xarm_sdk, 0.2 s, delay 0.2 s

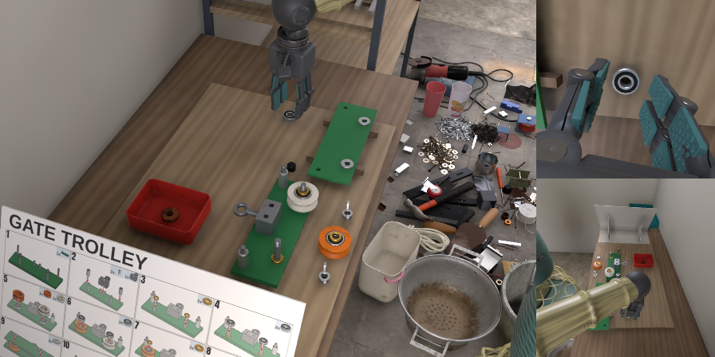R 758 -219 56, -1 0 -100, 100 -1 -1, 45. Camera 287 699 875, 35 -61 -72, -86 -50 1
arm.set_servo_cartesian([758.5, -218.8, 55.7, -179.6, 0.2, 89.3])
arm.set_gripper_position(338)

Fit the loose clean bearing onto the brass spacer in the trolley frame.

arm.set_servo_cartesian([757.6, -218.2, 32.2, -179.6, 0.2, 89.3])
